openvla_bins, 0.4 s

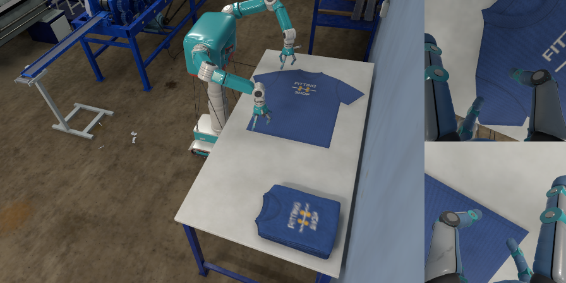R 291 -116 1847, 20 75 64, -75 -31 59, 55, tips 0 -35 123, 93 0 111, 0 34 123, -92 0 112. L 525 -555 2227, 10 67 74, 83 35 -43, 55, tips 0 35 123, 95 0 110, 0 -34 123, -95 0 110. Base. Camera 1425, -11 -67 -74

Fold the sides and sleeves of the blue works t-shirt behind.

141 133 159 142 82 105 112 128 128 128 128 128 128 128 128 128 128 128 128 142 134 144 125 107 105 112 128 128 128 128 128 128 128 128 128 128 128 128 128 128 128
